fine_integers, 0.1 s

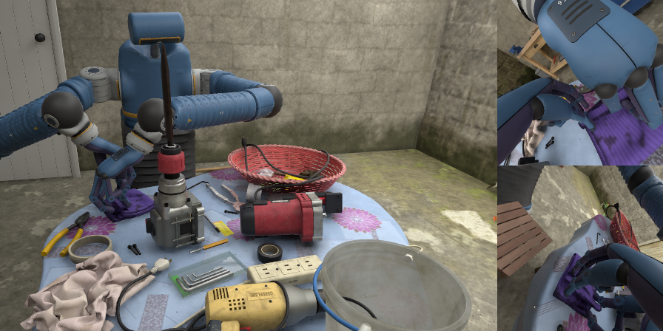R 829 -171 767, 16 -3 -99, -36 93 -9, 28, tips 15 20 145, 24 63 142, 7 64 142, -9 33 67. L 911 -146 767, -3 -1 -100, -35 94 0, 28, tips 15 -21 144, 23 -64 142, 6 -64 141, -9 -33 68. Camera 1753 -85 1203, -88 28 -38, 28 96 4
82944,-17116,76660,-5529,29339,-868,2832,1523,2010,14474,2376,6333,14240,653,6352,14202,-877,3282,6737,91102,-14641,76701,5574,-30574,59,2778,1469,-2081,14440,2332,-6360,14189,617,-6359,14149,-875,-3301,6753

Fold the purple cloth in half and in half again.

83183,-17541,76684,-5525,29343,-879,3263,1512,1706,14461,2370,6515,14250,649,6420,14210,-877,3101,7043,91290,-15060,76743,5571,-30578,70,3135,1467,-1768,14416,2339,-6533,14189,614,-6501,14247,-874,-3114,7058
